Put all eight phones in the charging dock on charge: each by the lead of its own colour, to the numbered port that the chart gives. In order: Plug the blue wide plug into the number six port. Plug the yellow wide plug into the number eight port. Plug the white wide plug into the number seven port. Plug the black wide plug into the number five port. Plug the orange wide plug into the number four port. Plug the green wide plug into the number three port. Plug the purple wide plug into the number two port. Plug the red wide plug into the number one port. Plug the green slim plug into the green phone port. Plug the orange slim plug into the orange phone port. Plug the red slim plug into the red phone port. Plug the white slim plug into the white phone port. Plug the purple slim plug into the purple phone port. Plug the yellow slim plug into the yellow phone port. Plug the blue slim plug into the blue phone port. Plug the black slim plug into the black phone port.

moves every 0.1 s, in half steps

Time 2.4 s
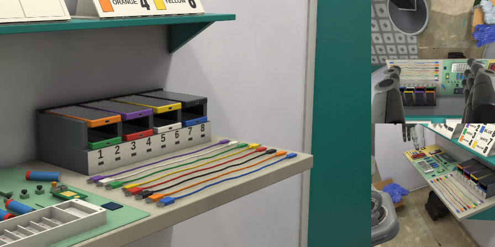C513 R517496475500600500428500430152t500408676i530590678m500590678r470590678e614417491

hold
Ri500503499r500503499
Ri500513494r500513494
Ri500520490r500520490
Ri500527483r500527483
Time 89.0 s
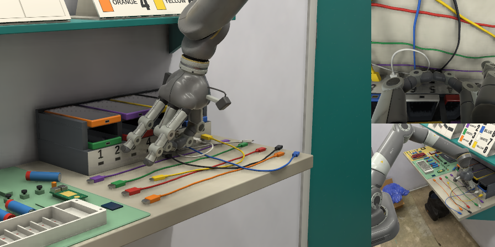C513 R492583561477597510439494421000t500488658i530615664m500508660r470620661e556467484

R507500495t500499500i500503498m500500499r500501499
R506500493t500497500i500507495m500503499r500503497
R506500493t500495500i500508494m500506500r500505496
Ri500507495
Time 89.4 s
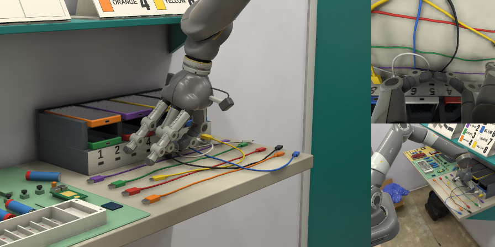C513 R494583560477597510439494421002t500486658i530621660m500511660r470620661e556466483

R502502499
Rr500502498
hold
hold
Rt500505500m500495499
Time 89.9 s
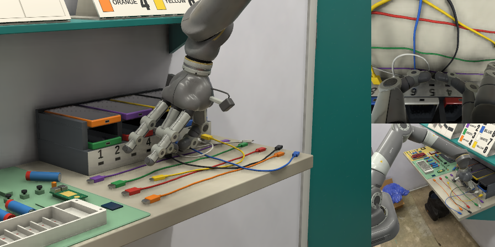C513 R494584560477597510439494421007t500484658i530623658m500514660r470624657e556466483

hold
Rt500505500m500495500
Rt500504500m500496500
R498498501t500499500m500499500
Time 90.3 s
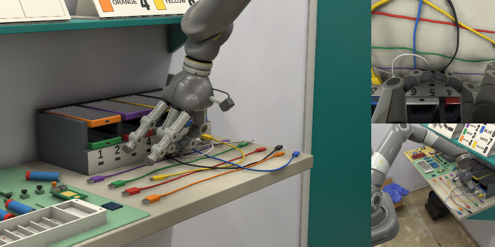C513 R494584560477597510439493421000t500488658i530623658m500509660r470624657e556466483

R495498504t500500499i500499500m500498499r500497502
R492498508t500501499i500498502r500495504
R491498508i500498502m500498499r500494505
R492498508
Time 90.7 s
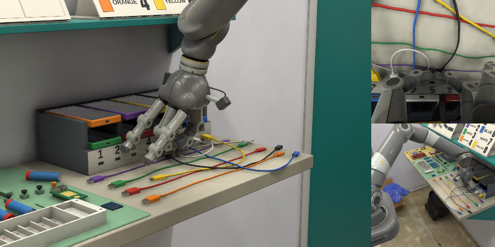C513 R492583561477597510439494421000t500488658i530620661m500509660r470620661e556467484

R494500507r500496503
R493500509i500499500r500497502
R490500511
R490500511i500499500
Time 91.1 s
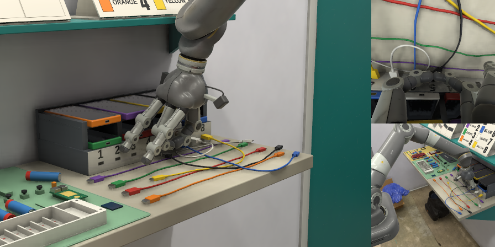C513 R491583562478597509440494420000t500488658i530618662m500509660r470618662e555468485

Ri500497502
R497500503
R508500492
R511500491r500498502
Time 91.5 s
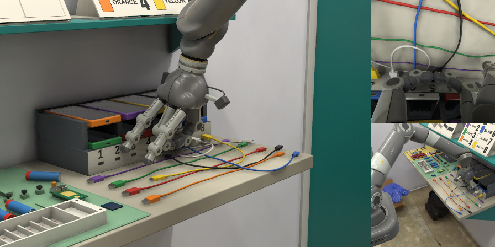C513 R491583562477597509441494420000t500488657i530616664m500509660r470617663e556467485

R508500494i500499501
Rr500499501
hold
hold
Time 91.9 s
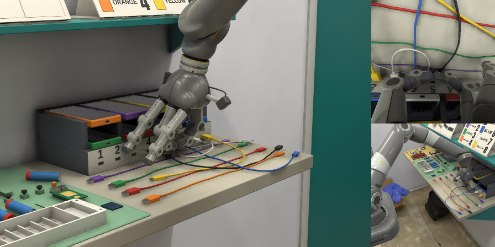C513 R492583562477597510439494421000t500488657i530615664m500509660r470616664e556467484

R504488494t500500499i500501499m500499499r500501500
R506474489t500496500i500504497m500503500r500504497
R499464477503506501500t500492501i500508494m500508500r500507494
R490464467507512501500t500492501i500508493m500509500r500507493
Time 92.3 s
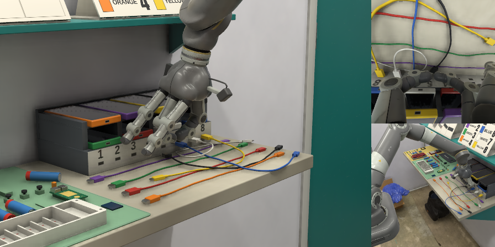C513 R492577558477597512436494423007t500484658i530621660m500513660r470620661e558463480

R489472470506512499500
R491478478504508500500t500497500
R496488491r500502499
R500496496502502499500i500501500r500500501
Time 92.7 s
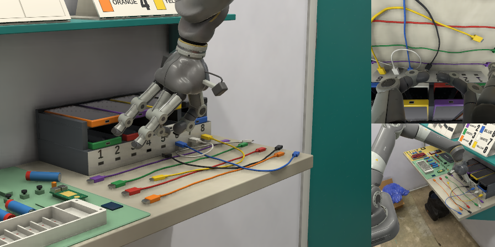C513 R491573554477596516432496426015t500480658i530624657m500518660r470625656e559461473

Rr500500501
hold
hold
hold
hold
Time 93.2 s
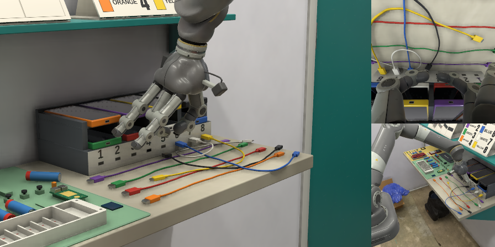C513 R491573554478596516432497427015t500479658i530625657m500518660r470623658e559462472

R501516502497500497500t500502499m500498499
R499534503491500495500t500504498i500497502m500495498r500499501
R499548503491498493500t500501499i500499500m500498499r500501499
R501550502491498493500t500503499i500498502m500496499r500499501
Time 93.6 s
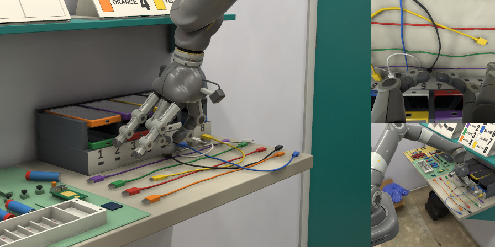C513 R491580554482598512432496426010t500482657i530622659m500515659r470623659e556466476

R501540502t500500501i500502498m500501501r500502498
R501528502
R500516500t500499501
R500508500r500503497
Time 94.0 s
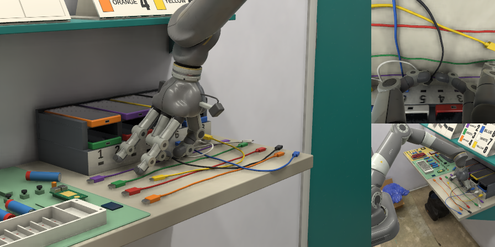C513 R491587554483598509433495426010t500482658i530620661m500516659r470622659e554470479

R500504500i500503497m500501501
hold
Ri500504496
Ri500505495
Rt500504500i500507494m500496500r500503498
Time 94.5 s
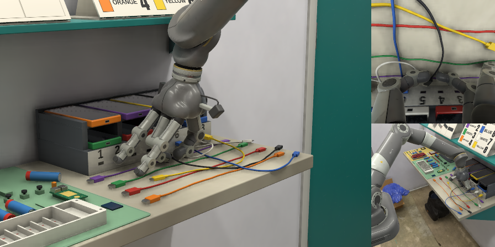C513 R491587554482598509433495426011t500482658i530620661m500516660r470622659e554470479

Rt500505500i500506495m500495500
Rm500495500
Rt500504500m500495500
Rt500504500m500495500
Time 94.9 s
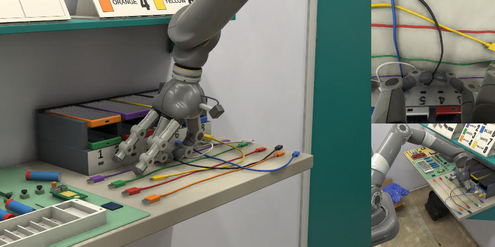C513 R491587554483598509433495426001t500486658i530625657m500511661r470624657e554470479

Rm500494500
Rt500504500m500494499
Rt500505500m500494499
Rt500501499i500499500m500497498
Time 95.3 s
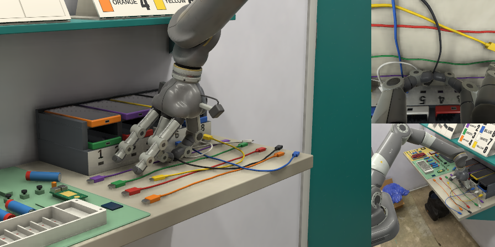C513 R491587554483598509433495426000t500488659i530625657m500509662r470625657e554470479

Rt500503498i500498502m500494497r500497502
Rt500503497i500494505m500492495r500493506
Ri500493506r500492506
Ri500492506m500493496r500493506
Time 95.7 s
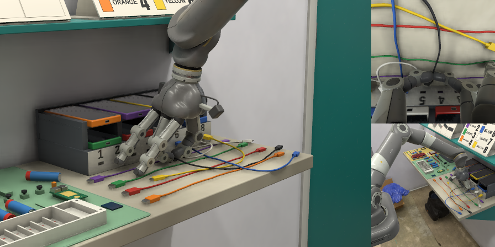C513 R491587554483598509433495426000t500488658i530620661m500508661r470617662e554470479

R502498499i500492506r500492506
R505494496i500492506r500492505
R507490491t500504498i500492506m500493496r500492505
R509488485i500492505m500492496r500492505
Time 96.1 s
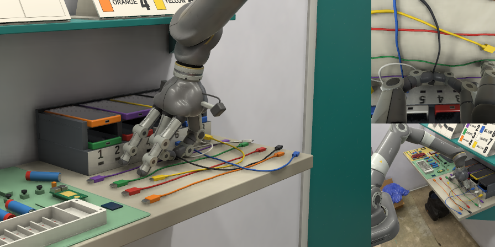C513 R492586553483598509432495427000t500488658i530614666m500508661r470609668e555469478

R509486481i500492505r500493504
R509484481i500492505r500492504
Ri500492505r500492504
R501496497499500498500i500492505r500494503
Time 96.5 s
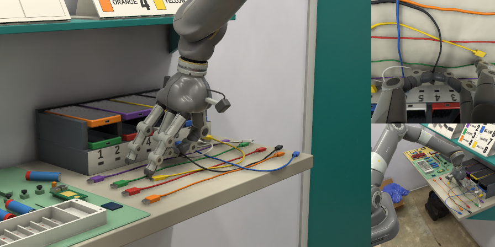C513 R494583550483598509433495426000t500488658i530603673m500507661r470599674e557466475

Ri500494503r500495503
R500500500
Ri500498501
Ri500497501
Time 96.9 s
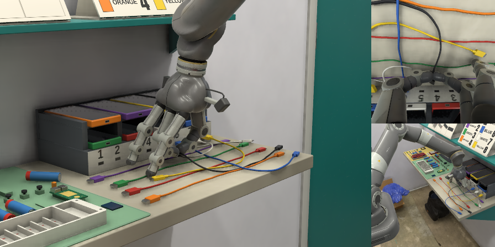C513 R493583550483598509432495426000t500488658i530598675m500507661r470595676e557466475

R500498500500498500500
R501494493500488500500
R500490485500474500500i500499500
R501484476500460500500
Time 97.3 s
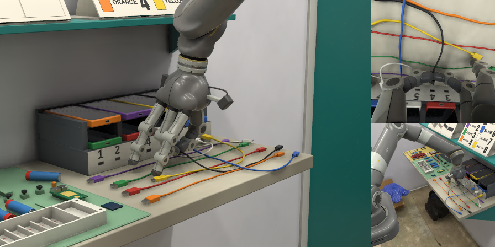C513 R493582547482598507444496417000t500488658i530594676m500507661r470595676e557464475

R502480469500450500500
R501480462498444501500
R500484459498442501500
R497490453500440500500e509484496
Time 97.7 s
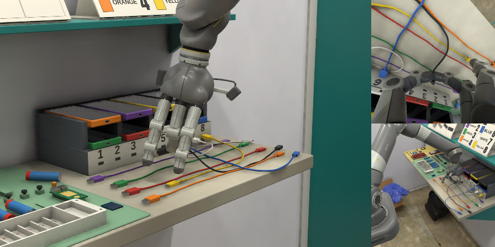C513 R493578538480598498484495401000t500488658i530594676m500507661r470595676e561458476

R497496447500440500500
R497498442500438500500
R498500444500438500500
R496502445500440500500
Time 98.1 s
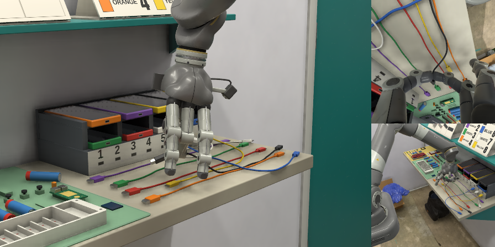C513 R493577527483598491527495404000t500488658i530594676m500507661r470595676e563455475

R493504444500444500500
R492512447499448498500
R492518451497454499500
R492524456498462501500
